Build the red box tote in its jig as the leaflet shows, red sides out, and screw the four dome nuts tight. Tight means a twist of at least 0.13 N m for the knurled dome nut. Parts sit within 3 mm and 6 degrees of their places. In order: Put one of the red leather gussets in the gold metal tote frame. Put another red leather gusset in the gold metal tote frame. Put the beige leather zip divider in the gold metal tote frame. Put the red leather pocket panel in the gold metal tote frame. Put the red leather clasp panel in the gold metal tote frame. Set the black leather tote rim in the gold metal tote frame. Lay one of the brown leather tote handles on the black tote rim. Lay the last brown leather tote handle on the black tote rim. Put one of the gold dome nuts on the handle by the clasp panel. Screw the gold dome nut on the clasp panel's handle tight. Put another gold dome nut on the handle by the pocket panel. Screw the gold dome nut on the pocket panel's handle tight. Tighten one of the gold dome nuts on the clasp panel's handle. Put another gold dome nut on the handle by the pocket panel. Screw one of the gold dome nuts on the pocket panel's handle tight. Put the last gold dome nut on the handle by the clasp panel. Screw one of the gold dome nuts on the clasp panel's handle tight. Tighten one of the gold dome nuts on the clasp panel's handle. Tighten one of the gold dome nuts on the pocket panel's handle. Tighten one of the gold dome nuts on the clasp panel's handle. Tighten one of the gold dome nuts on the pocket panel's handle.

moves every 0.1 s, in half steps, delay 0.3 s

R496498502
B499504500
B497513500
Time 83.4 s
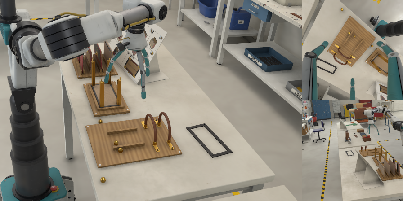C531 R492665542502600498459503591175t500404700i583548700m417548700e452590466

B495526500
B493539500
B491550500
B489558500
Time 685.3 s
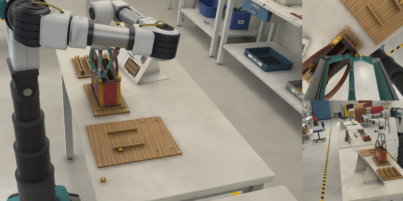C531 R461687590501599510417506444002t500488699i498506695m497498697e515610517

Ri545503509m487509505
Ri545503508m484511506
Ri545503508m481512506
Ri546503508m479514507
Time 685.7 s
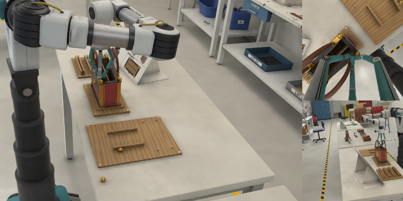C531 R461687590501600510418506444001t500488699i503506697m501498695e515610517

Ri546503507m476516507
Ri547502507m474517508
Ri548502507m471518508
Rm468520508
Ri549501507m483511506
Ri550501507m487508505
Ri551500506m488507504
Rm485509505
Ri548502506m480511506
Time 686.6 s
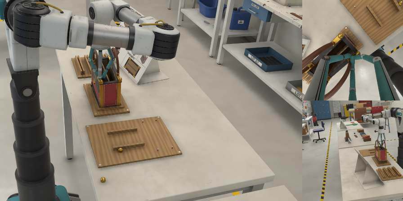C531 R462687590501600510417506444002t500488699i504506697m502499695e515610517

Rm476514508
Rm472516508
R498510500m469518509
R498510502i546503506m466520509
R496510506m463521509
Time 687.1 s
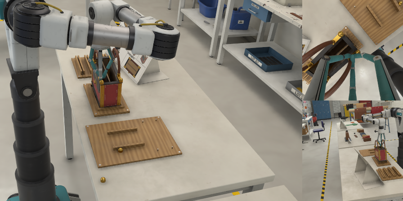C531 R461687590501600509418506444006t500488699i508504697m506497694e515609517

R496508506i546502507m460523510
R496508506m457523509
R496508506m455524509
R496508506i548499507m453525509
R496508506i550498507m454524509
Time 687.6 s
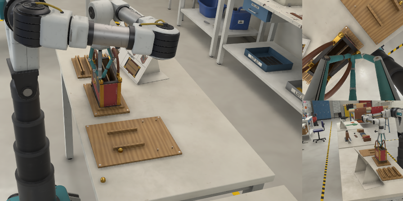C531 R461687591501600509418506444004t500488699i506506697m504499694e515609519

R496506506i551497507m453524509
R496508504i552496506m453524509
Ri553495506m452524509
R498508500m451524509
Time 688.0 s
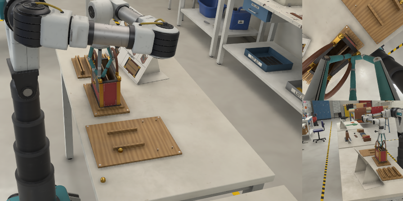C531 R461687592501600509417506444002t500488699i504507697m501501695e515609520

R498508500i554494505
Ri555493505m451523509
Ri556492505
hold
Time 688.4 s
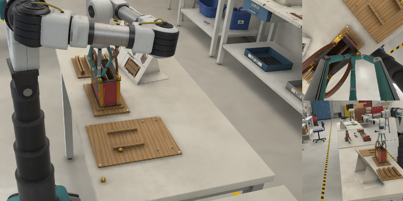C531 R461687593501600509418506444002t500488699i504507697m501501696e514609521

Rm450522509
R500506500i556493505
hold
R500504504i557493505m450521509
R500502504
R500502506
R504506502i549500503m480507502
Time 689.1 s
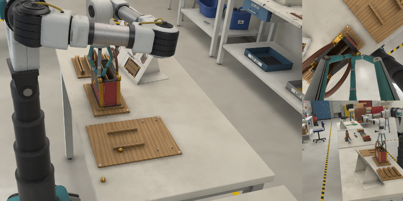C531 R461687593501600509418506444002t500488699i504507697m501501696e514609521

R502496504i479501499m526489497
R498490504i458501498m534485495
R498488502i458503498m528488495
R498486500i476503497m513495497
